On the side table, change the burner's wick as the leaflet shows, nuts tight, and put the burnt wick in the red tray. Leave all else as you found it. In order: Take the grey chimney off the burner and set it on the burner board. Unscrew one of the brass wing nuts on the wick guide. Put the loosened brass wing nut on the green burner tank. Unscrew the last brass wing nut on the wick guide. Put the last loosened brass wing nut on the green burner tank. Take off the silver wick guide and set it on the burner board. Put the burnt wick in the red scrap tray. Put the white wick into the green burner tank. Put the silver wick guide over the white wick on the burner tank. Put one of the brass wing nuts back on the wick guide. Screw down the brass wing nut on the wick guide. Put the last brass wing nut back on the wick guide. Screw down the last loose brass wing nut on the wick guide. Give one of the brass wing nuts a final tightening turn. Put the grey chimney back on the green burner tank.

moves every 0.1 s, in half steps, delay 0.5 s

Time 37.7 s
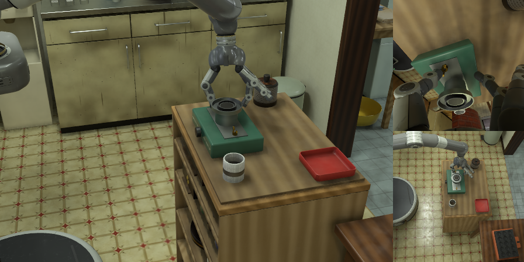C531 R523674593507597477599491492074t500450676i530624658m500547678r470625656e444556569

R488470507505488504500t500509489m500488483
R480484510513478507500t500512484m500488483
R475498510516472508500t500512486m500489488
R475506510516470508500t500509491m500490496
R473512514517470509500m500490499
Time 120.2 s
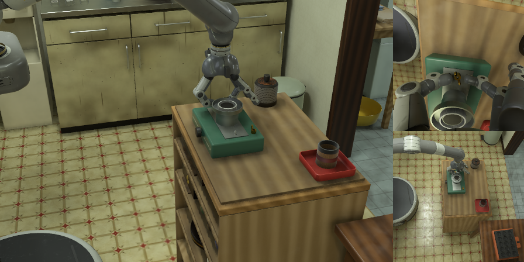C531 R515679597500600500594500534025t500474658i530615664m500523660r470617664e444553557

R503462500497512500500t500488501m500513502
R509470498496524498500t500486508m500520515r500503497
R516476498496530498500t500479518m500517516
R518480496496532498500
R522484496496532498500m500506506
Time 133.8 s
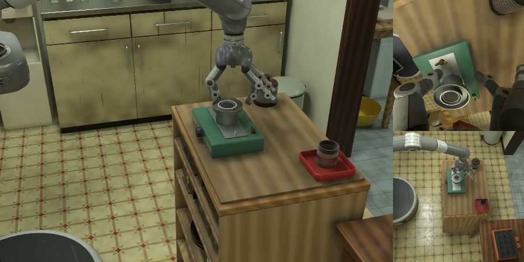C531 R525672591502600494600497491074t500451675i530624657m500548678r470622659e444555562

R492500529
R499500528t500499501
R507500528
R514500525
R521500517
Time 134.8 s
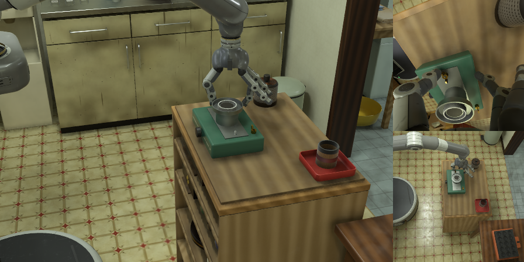C531 R524675600501600493600498491077t500448676i530624657m500548678r470622659e445558568

R505498496t500504499
R498482501t500504499
R492466496e493472488
R474470470t500501500e487450464
R459488444t500498500
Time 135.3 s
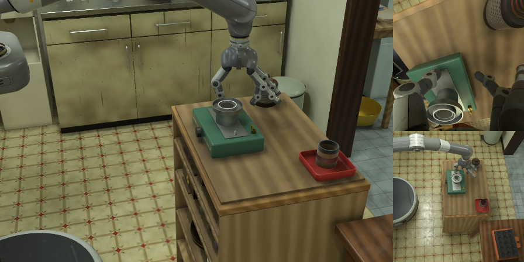C531 R531675600501600494600498491077t500448676i530624657m500548678r470622659e447565570

R468512456
R489528486
R500528503
R500516503
R491506507
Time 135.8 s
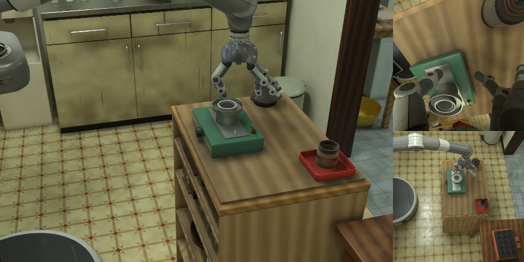C531 R528670595502600493600497491073t500452675i530624657m500548678r470623659e445555563

R485504517
R487502525t500499501
R492500529
R499498528t500499501
R507500528
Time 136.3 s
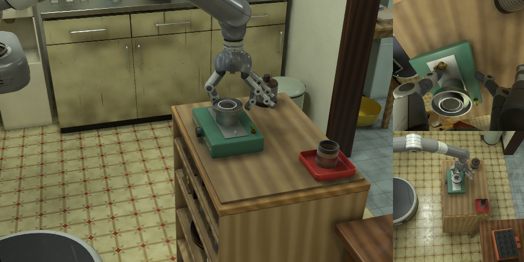C531 R525675592502600494600498491074t500450675i530624657m500548678r470623659e445556562

R516500523
R522500516
R526500508
R527500502t500502499
R526500495t500503499
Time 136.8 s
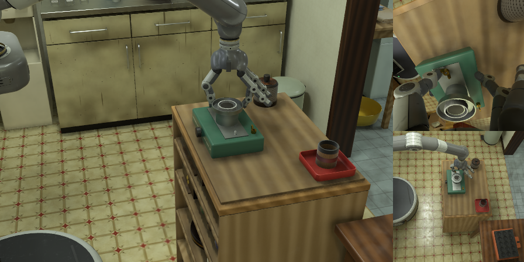C531 R523675598501600493600498491076t500448676i530624657m500548678r470623659e445557566

R523502487
R514500489
Rt500503500
Rt500503500
hold
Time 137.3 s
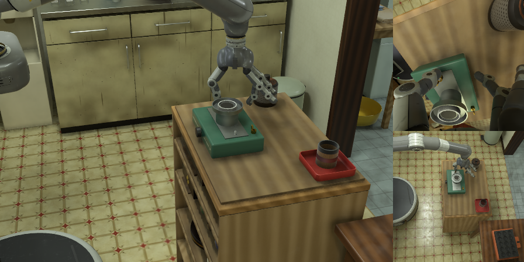C531 R528675601501600493600498491077t500448676i530624657m500548678r470623659e447562569

R502500499
hold
hold
R498482501
R493466498
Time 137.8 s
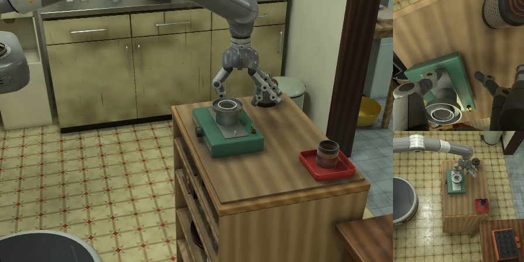C531 R531675600501600494600498491075t500450676i530624657m500548678r470623659e447565569

R474470470
R459488444t500499500
R468510456
R489526486
R500530503t500499500e505518494
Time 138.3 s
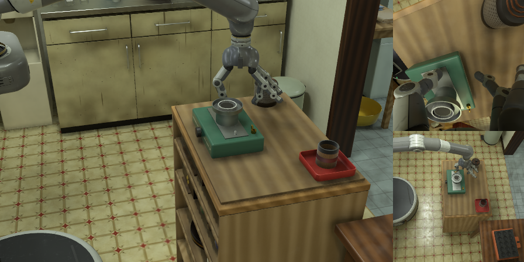C531 R531673600502600493600498491074t500451676i530624657m500548678r470623659e447564569

R500518503
R491506507t500499500
R486502518
R485502527
R491500527t500498500
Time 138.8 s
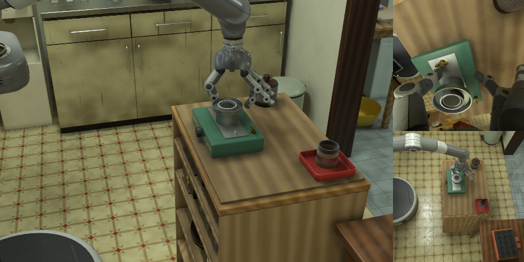C531 R525674592502600494600498491074t500451676i530624657m500548678r470623659e445556562

R499500528
R508500527
R516500523
R522500516
R525500509
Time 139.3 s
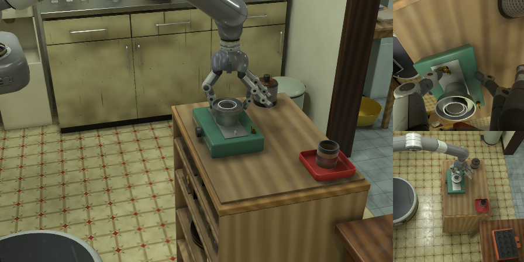C531 R522675596502600493600498491075t500450676i530624657m500548678r470623659e445555564

R527500502t500503501
R528500493
R523500487t500504500
R515500491t500504500
R505498496
